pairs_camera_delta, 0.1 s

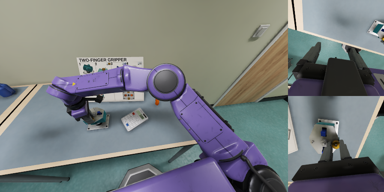R -272 115 485, 0 67 74, 41 68 -61, 25. L -554 87 296, 0 67 74, 97 -19 17, 94. Base. Head -15 48. Camera 1353, 0 -67 -74

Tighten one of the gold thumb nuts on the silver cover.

R: position x=+1 y=+0 z=+0 rotation rx=+0.0 ry=+18.6 rz=+20.6 grip=-25 | L: position x=+0 y=+0 z=+0 | base forward=+0 left=+0 turn_left=+0.0
